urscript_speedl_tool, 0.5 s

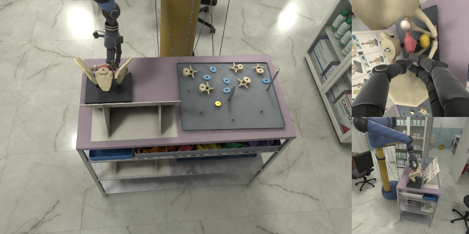R -233 1097 931, -5 96 -29, 17 29 94, 0, tips 0 -7 175, 15 6 177, -15 5 178. Base. Camera 2159, 5 86 51, 100 -6 0

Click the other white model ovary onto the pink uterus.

speedl(in_tool([0.002, 0.000, 0.005, 0.00, 0.00, 0.00]), a=5)
rq_move(255)
set_thumb([0.000, -0.005, 0.000])
set_index([0.000, 0.003, 0.001])
set_middle([0.000, 0.001, 0.000])
set_base([0.000, 0.000, 0.000])
